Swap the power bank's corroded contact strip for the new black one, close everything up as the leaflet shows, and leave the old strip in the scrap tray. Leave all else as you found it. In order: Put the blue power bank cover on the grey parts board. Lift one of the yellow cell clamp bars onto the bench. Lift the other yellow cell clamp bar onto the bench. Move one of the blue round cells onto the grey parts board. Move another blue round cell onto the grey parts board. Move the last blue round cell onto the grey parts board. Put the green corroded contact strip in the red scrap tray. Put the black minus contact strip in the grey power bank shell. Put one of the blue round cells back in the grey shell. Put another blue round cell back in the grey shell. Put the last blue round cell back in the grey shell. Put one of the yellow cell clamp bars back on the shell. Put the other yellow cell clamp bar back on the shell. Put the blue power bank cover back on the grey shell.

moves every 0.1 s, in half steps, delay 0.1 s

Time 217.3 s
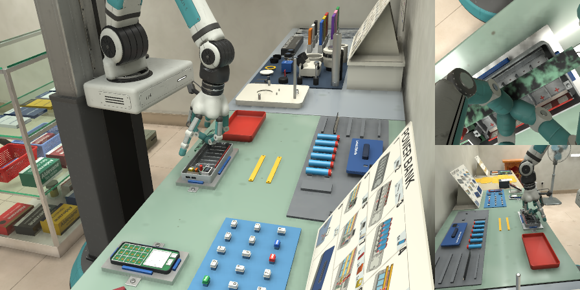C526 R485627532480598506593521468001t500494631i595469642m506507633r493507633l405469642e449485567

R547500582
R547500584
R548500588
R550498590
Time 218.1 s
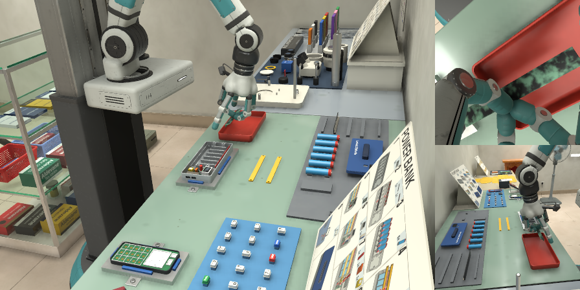C526 R507629571479598506592522469001t500494631i596469642m506507633r493507633l404468641e459487578

R509550517t500500501m496496496
R504544506502502500500
R502532502
R500522498
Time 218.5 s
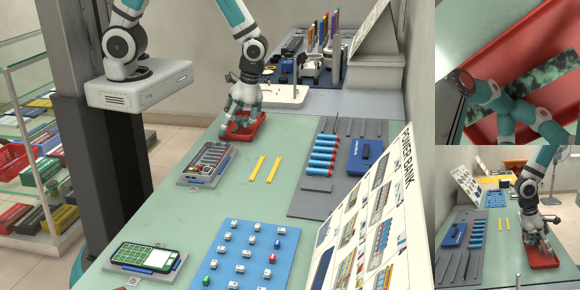C526 R509638573478597507592523468001t500494631i596469642m506507633r493507634l404468641e468492578

R498514498
R498506498
R498502498m497497497r503498498
Rm499499499r501499499
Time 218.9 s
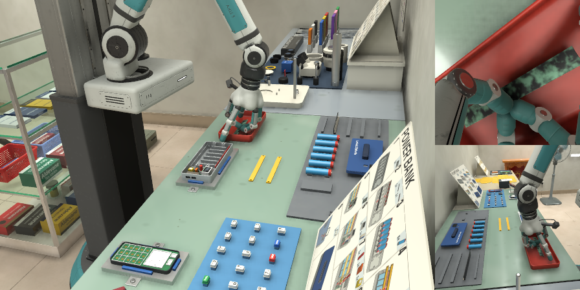C526 R509641573479597508592523468001t500494631i596469642m506507633r493507634l404468641e470493577

R498500500t500499500m500501500r500501500
Rm501501500
Rt500498500m501501500r499501500
Rt500495500i507498496m501503499r499503499l493498496
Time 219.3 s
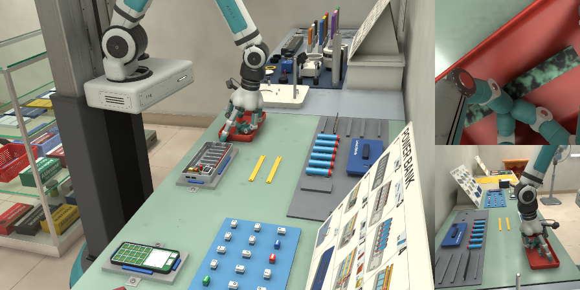C526 R509641573479597508592523468002t500493631i596469642m507508634r493508634l404468641e470493577

Rt500493501i512496492m502504499r498504499l489497493
Rt500494501i513496491l488496491
Rt500496501i510497492m501503500l490497492
Ri506498494l493498494
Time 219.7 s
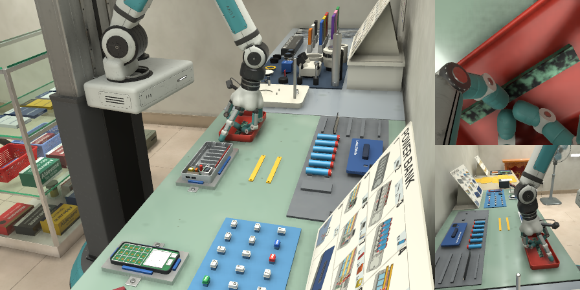C526 R509641573479597508592523468012t500486632i609465633m509511632r491511633l392465633e470493577

Ri504499496r500501500
Rm500502500l498499498
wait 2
Rl499500499
R502496498m501500500r501499499
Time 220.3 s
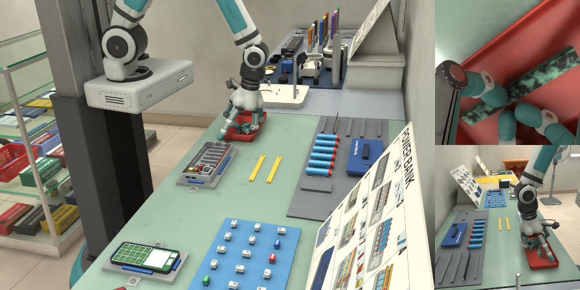C526 R509641573479597508592522468014t500485632i609465633m509513632r491512633l388463630e470493577

R506492498t500502498i502499498m499498499r502498498l502501502
R504482496500500496500t500505497i499500500m498496498r503496497l506502505
R502466496497500492500t500505497i496501503m497496497r503496497
R504452498495500490500t500504498i495502504l506502505
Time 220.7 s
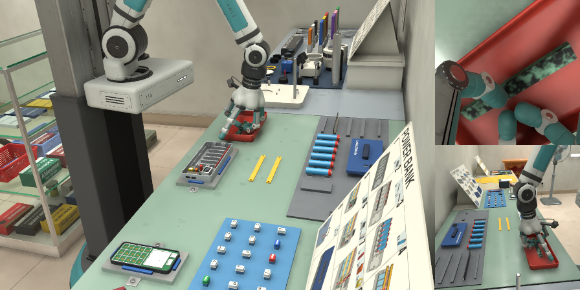C526 R510637572482598507593520468007t500489630i606466636m508510631r493509631l392465633e466490578

R514446499497500492500t500497503i509497492m501501502r499502502l495498496
R536454499500500496500l494498495
R564472501498500496500i511496490
R584486501498500494500i504499496
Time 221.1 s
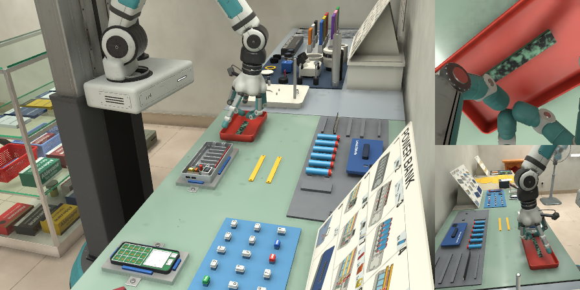C526 R519628572486599505593514468010t500487632i612464630m508511632r492510632l388463630e462488580

R594492500498500494500m500501500
R596496500499500494500
R592496498499500494500
R588496497497500492500
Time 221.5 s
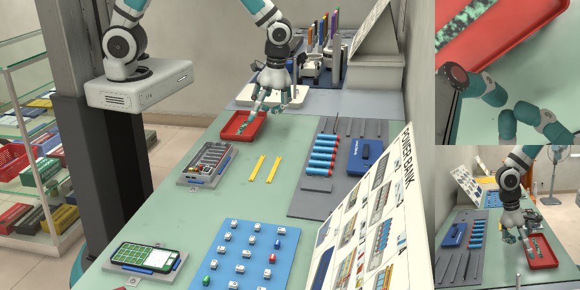C526 R541627572490599504594511467011t500486633i613464629m508511632r492511632l388464630e473494579

R586498497497500492500
R588500495497500492500
R592500492
R592500494499500494500
